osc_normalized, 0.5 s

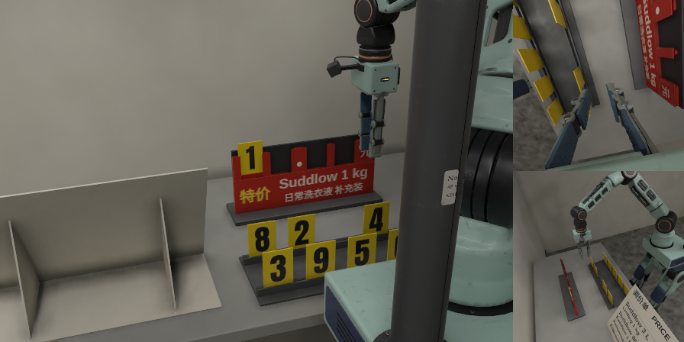R 530 -110 204, 0 0 -100, 100 1 0, 32. Base. Camera -470 394 634, 89 -22 -40, -26 -97 -4

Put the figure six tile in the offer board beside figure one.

[-0.307, -0.445, -0.313, 0.000, 0.000, 0.000, 0.54, 0.000, 0.000, 0.000]
